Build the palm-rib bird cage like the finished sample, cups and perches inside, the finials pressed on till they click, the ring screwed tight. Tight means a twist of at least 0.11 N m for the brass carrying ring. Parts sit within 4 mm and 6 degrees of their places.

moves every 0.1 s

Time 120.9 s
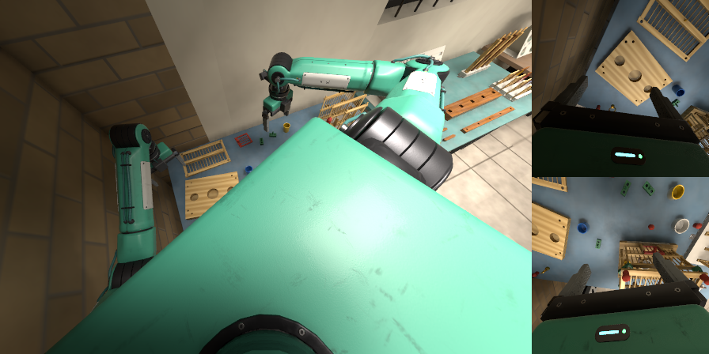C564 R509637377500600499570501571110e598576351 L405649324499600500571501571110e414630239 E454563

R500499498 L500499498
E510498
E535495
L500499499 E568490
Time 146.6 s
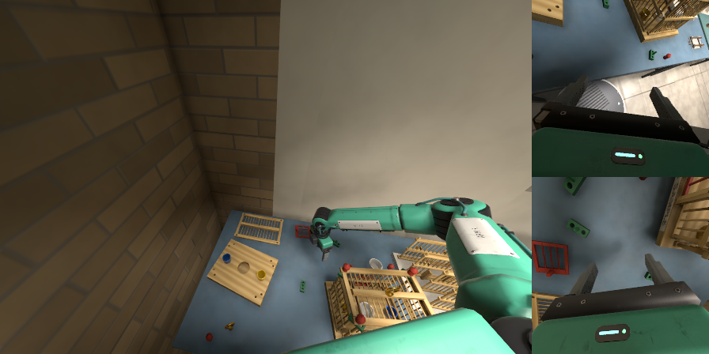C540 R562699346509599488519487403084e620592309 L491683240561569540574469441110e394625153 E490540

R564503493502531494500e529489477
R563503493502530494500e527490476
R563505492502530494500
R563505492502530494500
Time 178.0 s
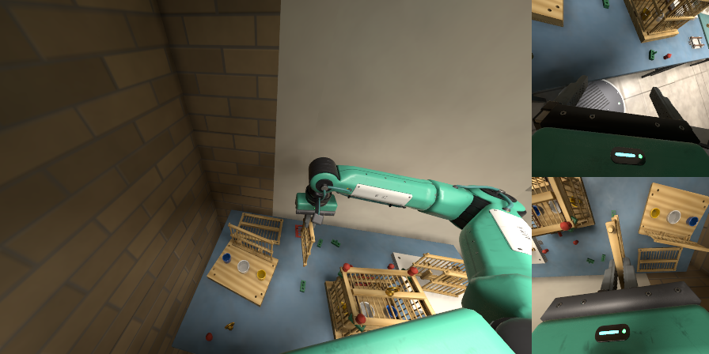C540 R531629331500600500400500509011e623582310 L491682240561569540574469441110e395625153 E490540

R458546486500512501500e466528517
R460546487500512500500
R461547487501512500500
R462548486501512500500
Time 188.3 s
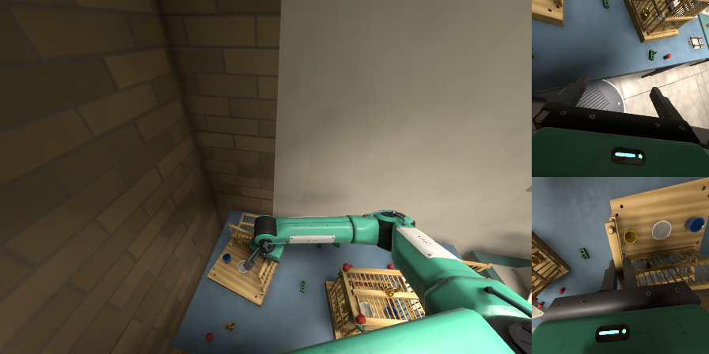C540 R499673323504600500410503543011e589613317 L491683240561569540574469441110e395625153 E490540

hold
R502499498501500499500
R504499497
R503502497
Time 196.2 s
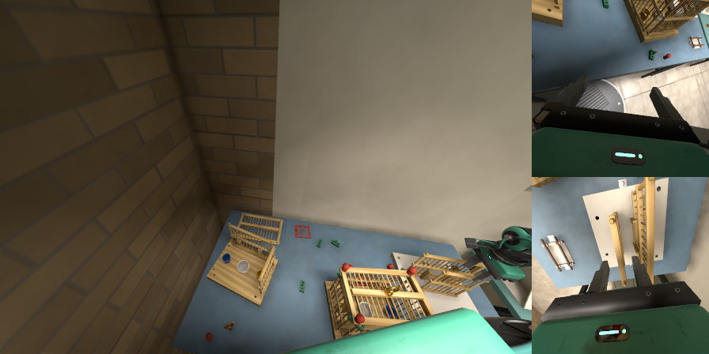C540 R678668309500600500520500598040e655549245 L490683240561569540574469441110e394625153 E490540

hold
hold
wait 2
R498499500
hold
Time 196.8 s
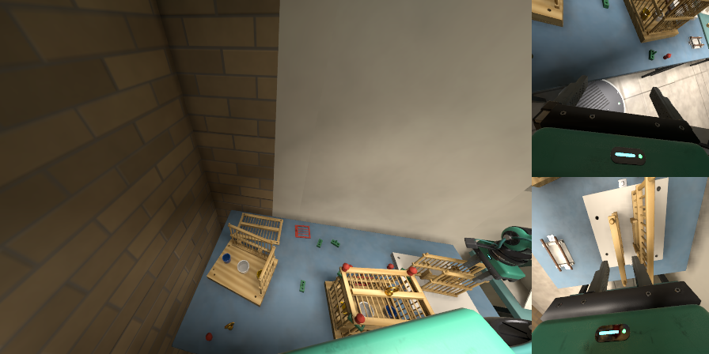C540 R678668309500600500520500598040e655549245 L490683240561569540574469441110e394625153 E490540

hold
hold
R498508498499501501500
R497518497498501502500
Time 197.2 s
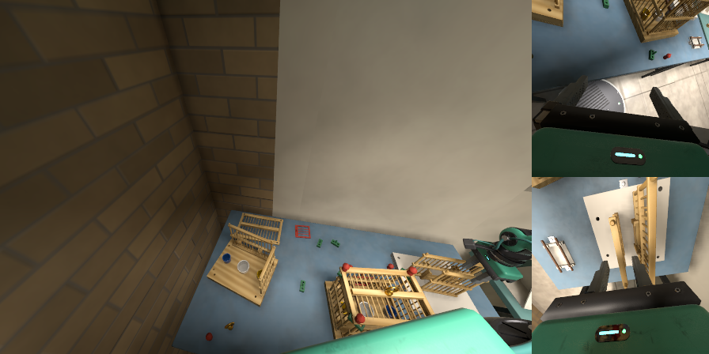C540 R678671309499600499521501598040e655550246 L490683240561569540574469441110e394625154 E490540

R497522498
R498520499
R498511500
R499502500
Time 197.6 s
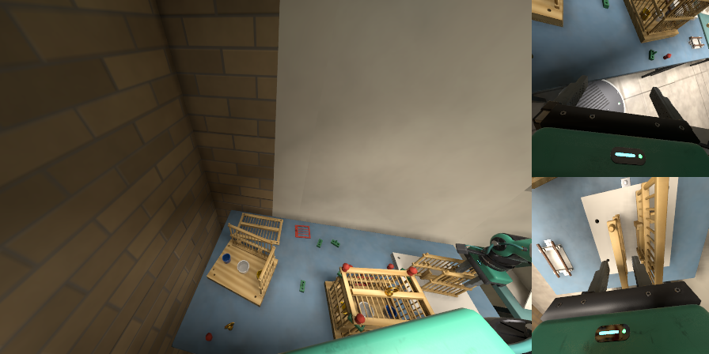C540 R677678308498600498521502598040e655554250 L490683240561569540574469441110e394625153 E490540

R499499499
R499499499500500500460
hold
hold
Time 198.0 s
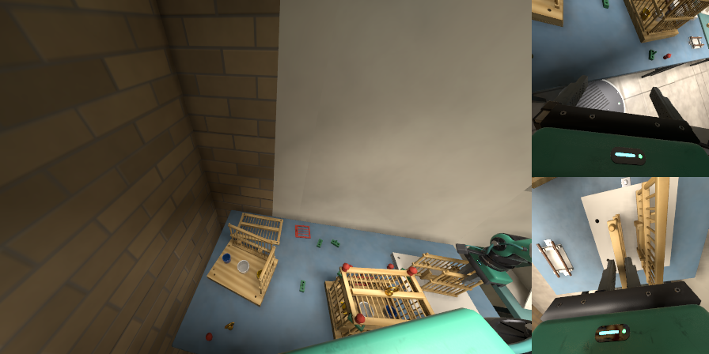C540 R677678308498600498521502598012e655554250 L490683240561569540574469441110e394625153 E490540

hold
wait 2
R499497499
R499487499
R499477500e501491488
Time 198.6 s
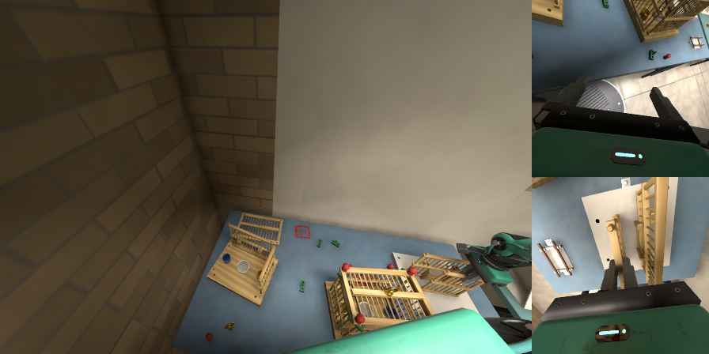C540 R677676308498600498521502598011e655553249 L490683240561569540574469441110e394625153 E490540

R499473499
R498475499
R499485499
hold
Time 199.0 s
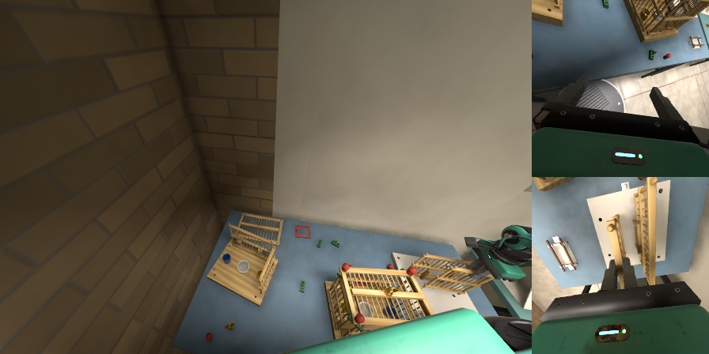C540 R677667308498600498521502598011e656549244 L490683240561569540574469441110e394625154 E490540

hold
hold
R498484500
R496467501
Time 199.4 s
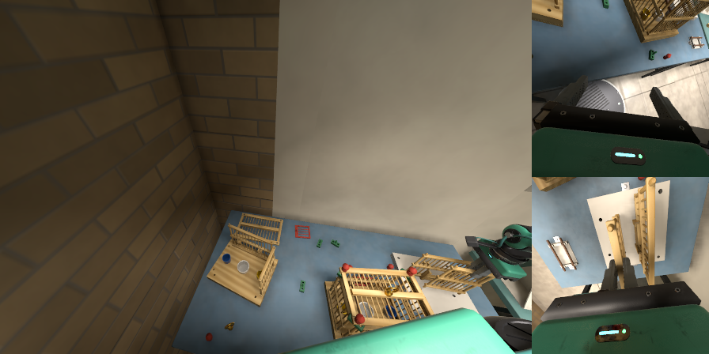C540 R677665308498600498521502598011e655548242 L490683240561569540574469441110e393625153 E490540

R491452503
R485444507
R478441511e496483480
R472444514e497490485
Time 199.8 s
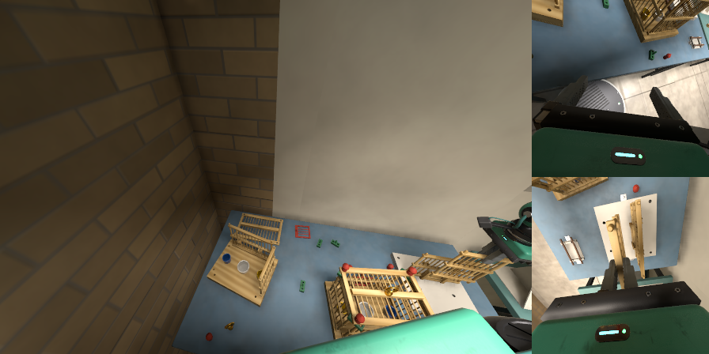C540 R671642312499600499520502598011e654539234 L490683240561569540574469441110e394625154 E490540

R466449516500499501500
R460452518
R454458518500499501500
R451462518500498501500
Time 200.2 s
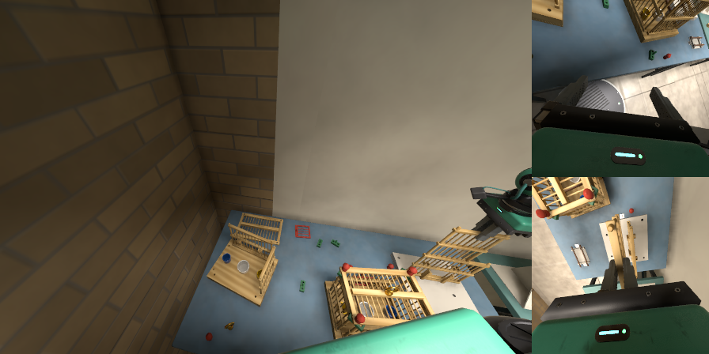C540 R655620319498600498519502598011e653536232 L490683240561569540574469441110e394625153 E490540

R447467518501498501500
R444472517501497501500e503512514
R442476515500497501500e504518521
R440480514500497501500e504523527
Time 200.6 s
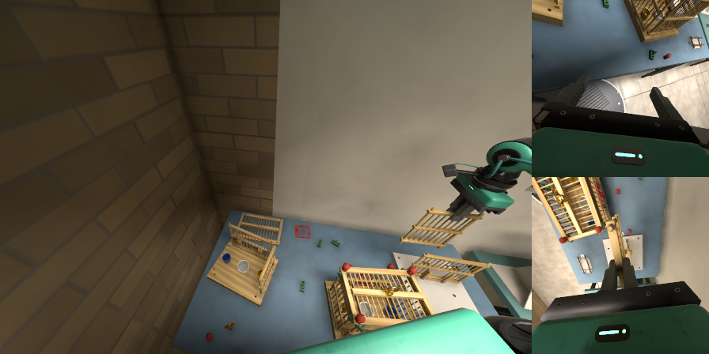C540 R631607326498600499515501599011e654540237 L491683240561569540574469441110e394625153 E490540

R437484512500496500500
R436487510500495500500
R436490507500495501500
R434494505500495501500
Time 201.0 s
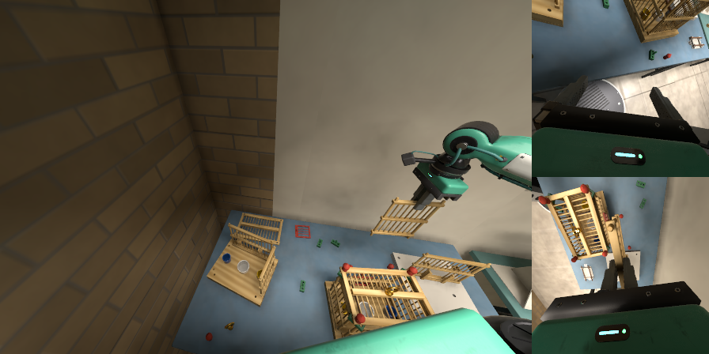C540 R605602331499600499508501600011e655554254 L491683240561569540574469441110e394625153 E490540

R435497504500495501500
R435499502500494501500
R434501500500494501500e474540558
R434504499500494501500e470529556
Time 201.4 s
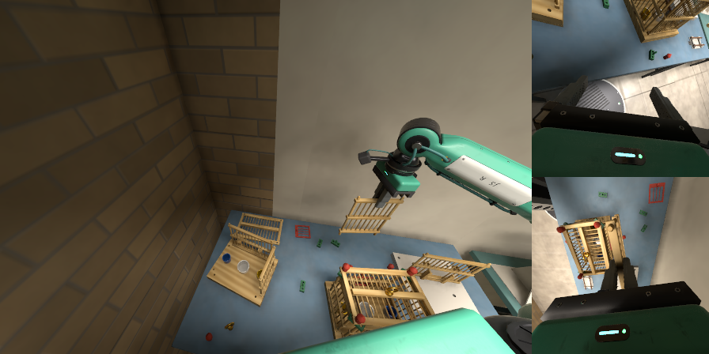C540 R577601332498600499500501600011e647573278 L491683240560569540574469441110e394625153 E490540

R434505498500493500500e467513555
R434506497500493500500e467497552
R436507497500493501500e467492547
R436509496500493501500e460494547
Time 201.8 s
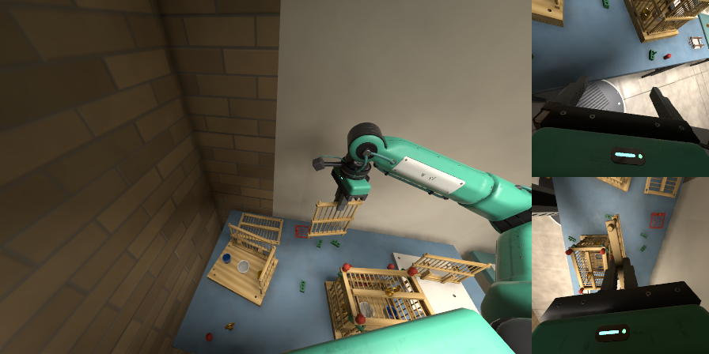C540 R549605332499600499489501599011e633575302 L491683240561569540574469441110e394625153 E490540

R437511496500492501500e457499544
R438513496500492501500e453506540
R438514495500492501500e448511537
R437515495501491501500e445513533
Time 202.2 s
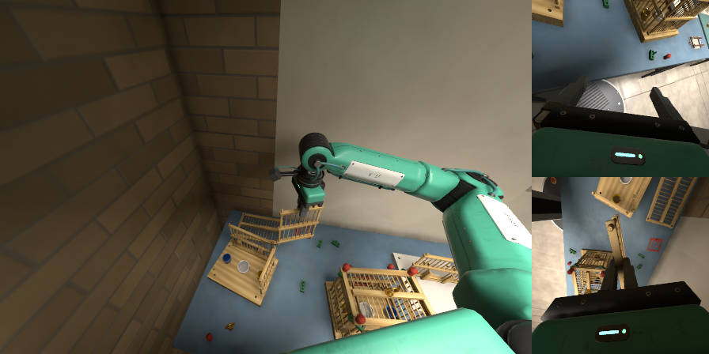C540 R521610331499600498477501597011e611577321 L491683240561569540574469441110e395625153 E490540

R438516496501491501500e443512528
R439518496500491500500
R440519497500490500500
R441520498501489501500
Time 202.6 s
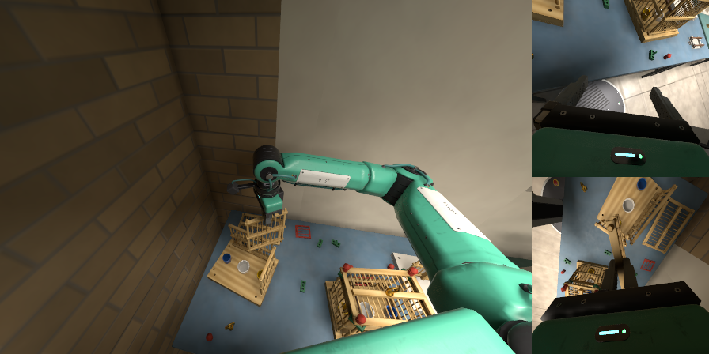C540 R495618330500600499463501593011e586582332 L491683240561569540574469441110e395625153 E490540

R441522499501488501500
R442524500501488501500
R443527503501486501500
R446529507501484501500
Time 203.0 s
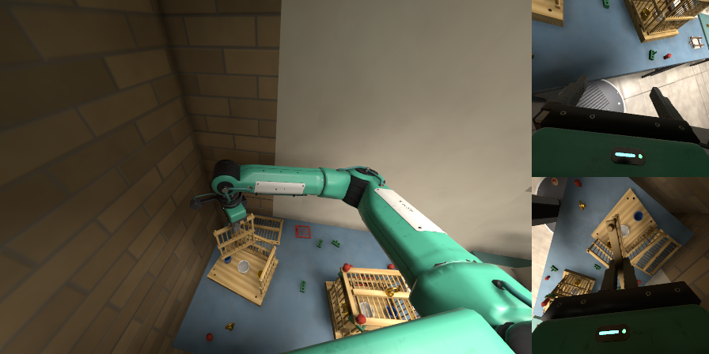C540 R469629331500600499446500584011e561587335 L491683240561569540574469441110e395625153 E490540

R450533511501482500500
R454538515501480500500
R462543521501478501500
R471547526501478501500
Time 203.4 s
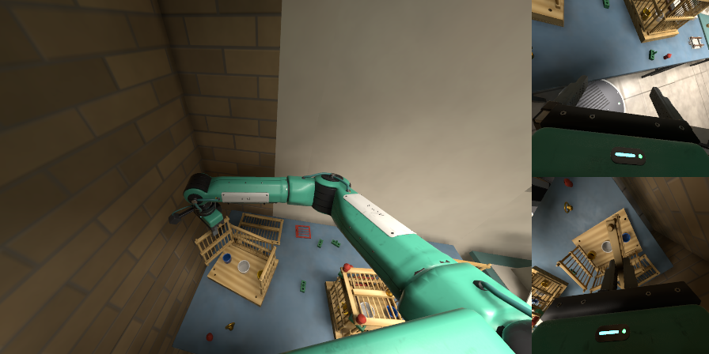C540 R448645338500600499424501565011e541591332 L491683240561569540574469441110e395625153 E490540

R483551526501480500500
R493552523501483500500
R500545516501488501500
R503532508501494501500
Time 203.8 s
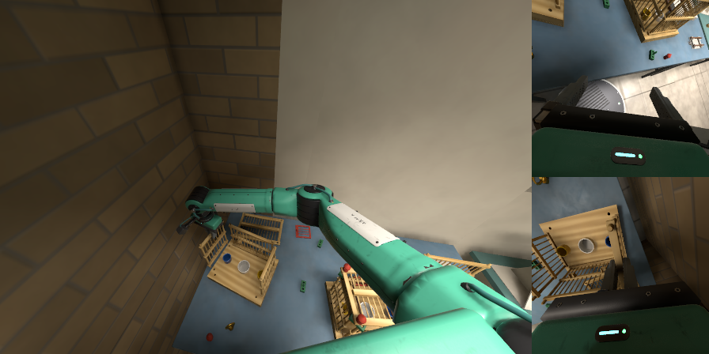C540 R442666347500600500410500544011e532597328 L491683240561569540574469441110e395625152 E490540

R504518504
hold
hold
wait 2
R502499499
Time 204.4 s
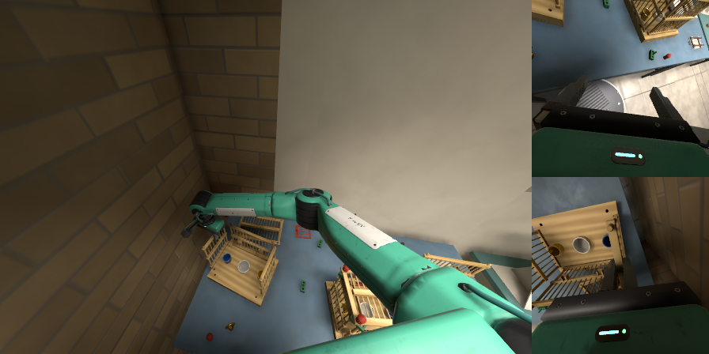C540 R442671348500600500409500542011e532599327 L491683240561569540574469441110e395625153 E490540

R503499499
R503499499
hold
R502499499
hold
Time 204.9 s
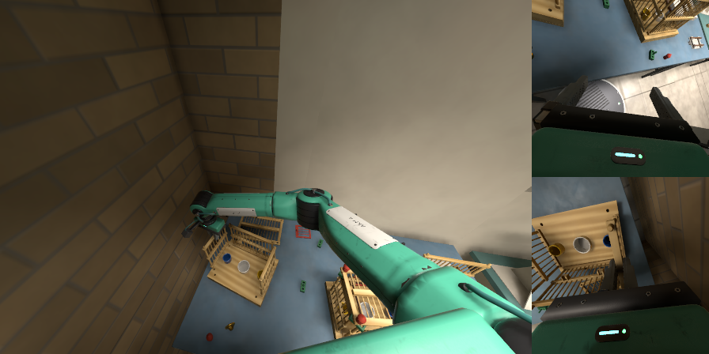C540 R443671348500600500409500542011e532599327 L491683240561569540574469441110e395625153 E490540

hold
R502499499499500499500
R503499498498501498500
R503501498
